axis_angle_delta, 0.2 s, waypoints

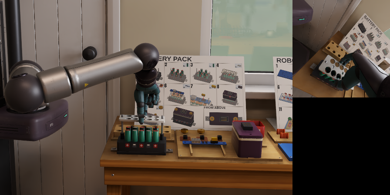R 448 4 106, 0 -1 -100, -17 99 -1, 53, tips 15 13 124, 24 81 125, 6 81 125, -10 43 56, -22 42 51. Base. Camera 734 -1326 475, -20 96 -22, 98 20 1

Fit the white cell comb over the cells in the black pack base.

position: 0.0 0.1 -0.1; gripper: 3.9; thumb: 0.1 2.8 -0.5; index: -0.1 -1.3 -0.2; middle: -0.1 -1.4 -0.3; ring: 0.0 0.0 0.0; little: 0.0 0.0 0.0
base: 0.0 0.0 0.0
